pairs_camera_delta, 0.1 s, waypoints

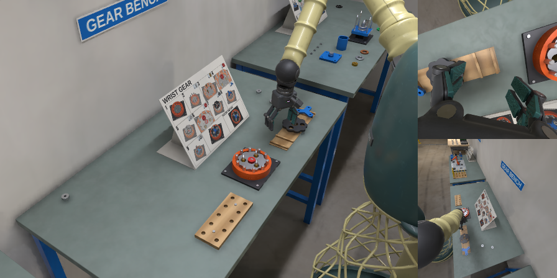R 286 -65 1563, 1 79 62, -92 24 -30, 92. Base. Camera 1019, -1 -78 -62

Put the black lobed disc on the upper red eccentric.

position x=+36 y=-21 z=+34 rotation rx=+0.4 ry=+12.6 rz=+9.5 grip=+12 | base forward=+0 left=+0 turn_left=-0.1
